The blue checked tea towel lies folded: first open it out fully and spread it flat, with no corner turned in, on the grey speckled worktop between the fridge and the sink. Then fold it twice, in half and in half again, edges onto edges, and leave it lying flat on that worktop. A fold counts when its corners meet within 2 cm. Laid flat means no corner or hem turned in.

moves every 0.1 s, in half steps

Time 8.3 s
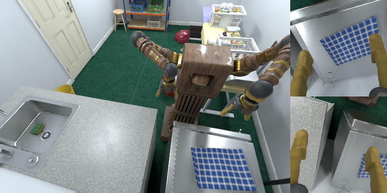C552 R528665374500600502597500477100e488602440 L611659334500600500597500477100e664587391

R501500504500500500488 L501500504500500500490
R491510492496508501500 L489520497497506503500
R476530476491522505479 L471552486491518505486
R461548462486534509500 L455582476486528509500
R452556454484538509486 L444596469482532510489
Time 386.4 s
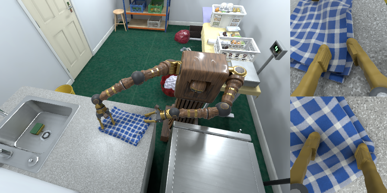C552 R426718351519588456407501462064e483653410 L492717365410543506509505599030e617682364

R487510512
R493504512
R498480515
R503452522501500502512
R520424531
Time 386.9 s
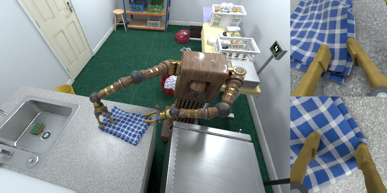C552 R424716353518588456407501463064e482653412 L492717365410543506509504599030e617682364

R540410542501500502524
R553404549e549406502
R558402553500500500512
R559400555
R558404553
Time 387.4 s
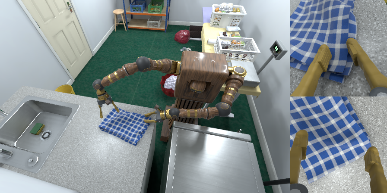C552 R434694363517588456407500463100e493629415 L492717365410543506509504599030e617682364

R543428539
R524460524
hold
hold
hold
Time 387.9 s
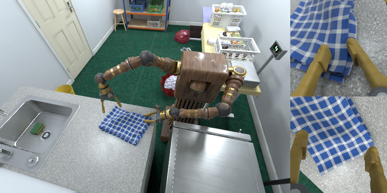C552 R438687367518588456407500463100e499620418 L492717365410543506509505599030e617682364

hold
L507486508
L512460507499498496524
L537430497
L565410486502496499540
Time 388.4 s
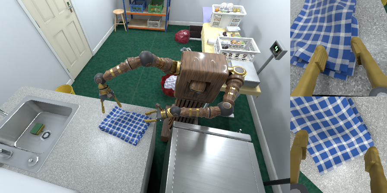C552 R438688367518588456407501463100e499621418 L495711364411544505508505600053e618678363

L587406475504496499533
L594406473504496499537
L594406473504496499500
L590410474504496499500
R503498503 L566436484
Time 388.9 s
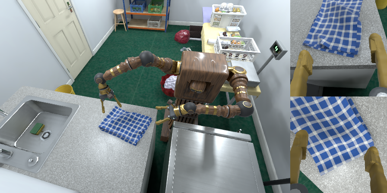C552 R438687367518588456407501463100e499621418 L513692356410544504505502600100e637665355

L536466495
hold
hold
hold
L504498505
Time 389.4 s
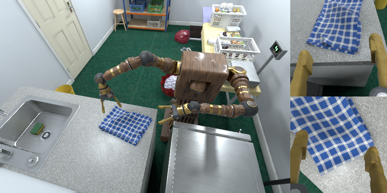C552 R438687367518588456407500463100e499621418 L516689355411545504505501600100e641663354

R506490513 L522494495
R513478528 L555486475500498500500
R519464542 L586478455
R524456549 L604474445
R522454552 L608474442
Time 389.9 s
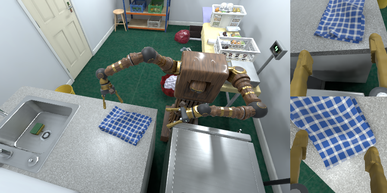C552 R441682373518588456407500463100e502616421 L529686347410544503504501600100e652664352

R520454552 L608476442
R520454552 L610474441
R523454554 L610474441
R518462545 L590478451
R511476528 L554486473
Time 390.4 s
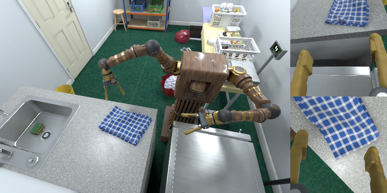C552 R445673382518588456407500463100e508609427 L549681335410544503504501600100e672668352

R505490515 L524494490
hold
hold
hold
hold
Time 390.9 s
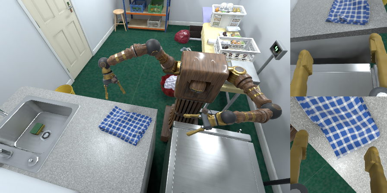C552 R445672383518588456407500463100e509608428 L552681334411545504504501600100e674669353

hold
hold
L500496506
hold
hold
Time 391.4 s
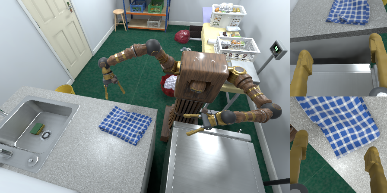C552 R445672383518588456407500463100e508608428 L552680334411545504504501600100e674668353

hold
hold
hold
hold
hold
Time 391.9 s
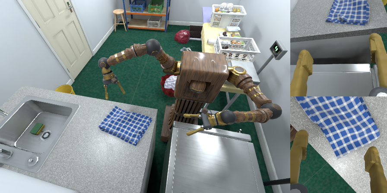C552 R445672383518588456407500463100e508608428 L552680334411545504504501600100e674668353

hold
hold
hold
hold
hold
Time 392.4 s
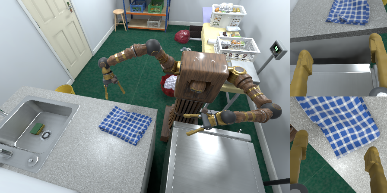C552 R445672383518588456407500463100e508608428 L552680334411545504504501600100e674668353

hold
hold
hold
hold
hold
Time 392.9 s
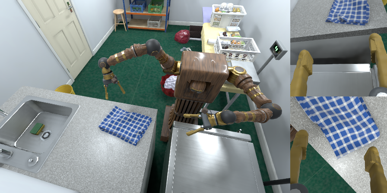C552 R445672383518588456407500463100e508608428 L552680334411545504504501600100e674668353

done
